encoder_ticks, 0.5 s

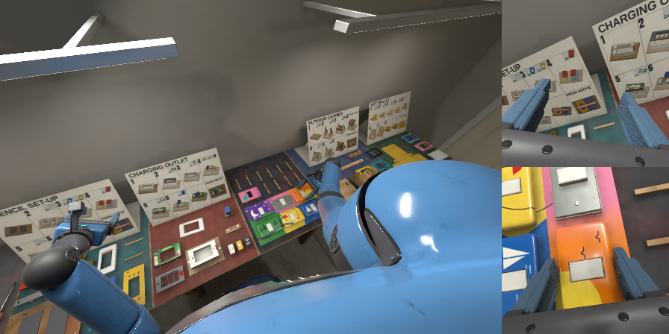R joints 50 36 42 22 -104 41, 432 -505 32, 0 56 -83, 100 0 0, 69. L joints 20 0 144 12 -88 134, 503 321 345, 83 8 -55, -25 -82 -51, 86. Torso joints 731. Base. Camera 101 -32 853, 59 -26 -77, -41 -91 0
2613,2452,2526,2298,868,2510,69,2278,2047,3688,2186,1045,3574,86,731,0,0,2048

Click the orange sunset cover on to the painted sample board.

2614,2451,2526,2300,871,2514,86,2279,2046,3688,2187,1045,3573,86,731,0,0,2048
